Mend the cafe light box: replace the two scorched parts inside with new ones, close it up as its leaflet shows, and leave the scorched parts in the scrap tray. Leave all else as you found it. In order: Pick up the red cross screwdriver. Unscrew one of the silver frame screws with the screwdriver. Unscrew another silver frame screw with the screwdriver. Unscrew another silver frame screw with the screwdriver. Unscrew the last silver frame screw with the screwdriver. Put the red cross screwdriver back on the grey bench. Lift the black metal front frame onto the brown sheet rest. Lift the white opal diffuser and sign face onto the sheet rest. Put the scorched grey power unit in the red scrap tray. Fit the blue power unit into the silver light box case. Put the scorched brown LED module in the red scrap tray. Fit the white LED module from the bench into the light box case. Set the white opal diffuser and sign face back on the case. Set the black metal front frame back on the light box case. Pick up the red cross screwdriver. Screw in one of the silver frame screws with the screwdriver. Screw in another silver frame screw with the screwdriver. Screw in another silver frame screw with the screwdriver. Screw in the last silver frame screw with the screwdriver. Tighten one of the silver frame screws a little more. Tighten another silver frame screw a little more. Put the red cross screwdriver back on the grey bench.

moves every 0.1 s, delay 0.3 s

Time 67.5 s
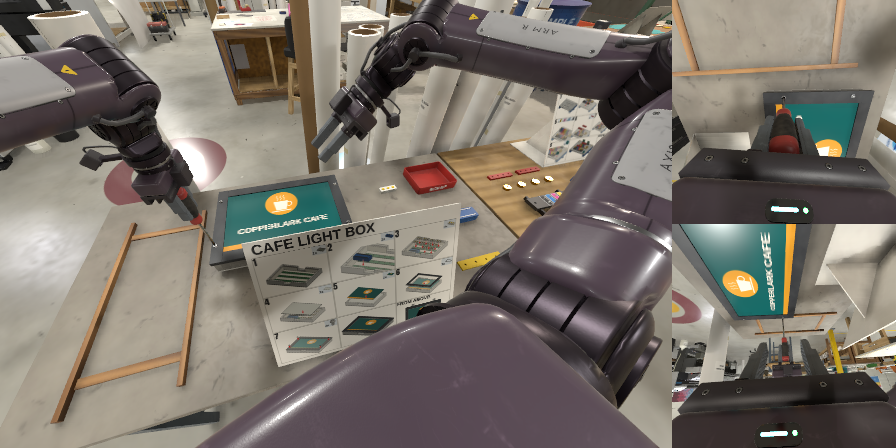C551 R490571360433570477532500405046e591523316 L416597338500600501469499595029e416517262 E468550

L499500497500449500500e502503503
L499501497500448500500e503503504
L499501497500448500500e503502503
L499501497500450500500e503502503
L499501497500453500500e503503504
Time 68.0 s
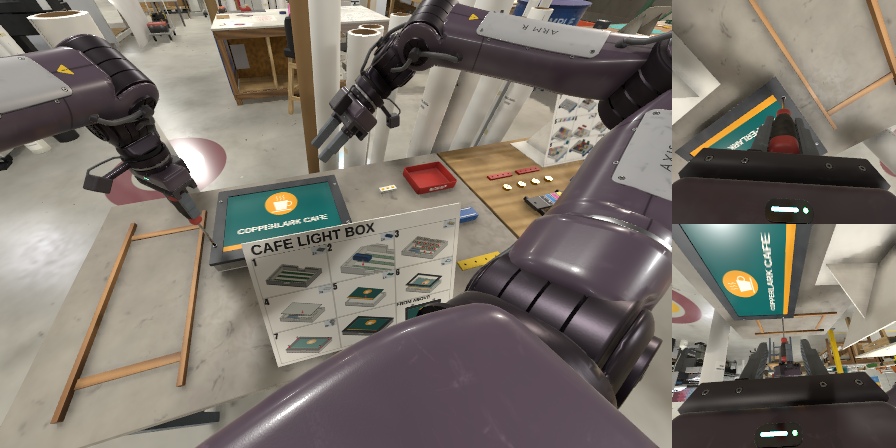C551 R489571360433570477532500405046e591523316 L416597338500600501403500526029e415517261 E468550

L499501497499458500500e504502503
L499501497499465500500
L500501497500472500500
L500501497500480500500
L500501497500488500500
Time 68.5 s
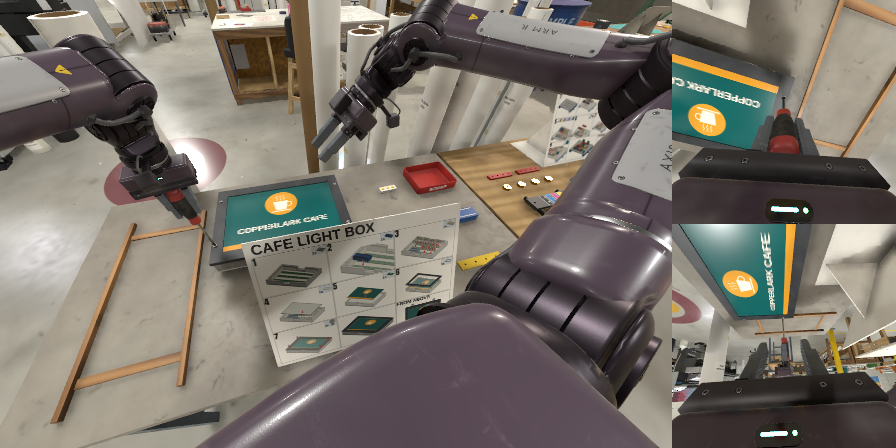C551 R489571360433570477532500405046e591523316 L416597338500600500416500446029e414517261 E468550

L500501497499494500500
hold
hold
hold
L500498497
